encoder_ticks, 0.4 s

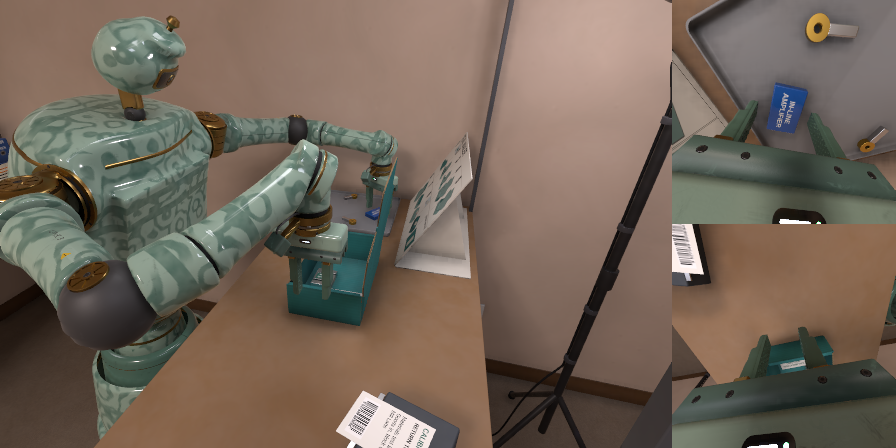R joints 103 32 -75 98 139 -132 25, 528 -137 168, 0 1 -100, -100 1 0, 40. L joints 87 65 -75 77 116 -105 99, 549 483 32, 0 0 -100, -81 58 0, 70. Torso joints 206. Base. Camera 696 -620 565, -22 85 -47, 97 26 0
3219,2410,1200,3167,3630,550,2332,40,3033,2787,1191,2928,3370,852,3177,70,206,0,0,2048

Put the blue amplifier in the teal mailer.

3219,2411,1200,3167,3630,550,2332,40,3009,2784,1191,2924,3347,886,3160,70,206,0,0,2048
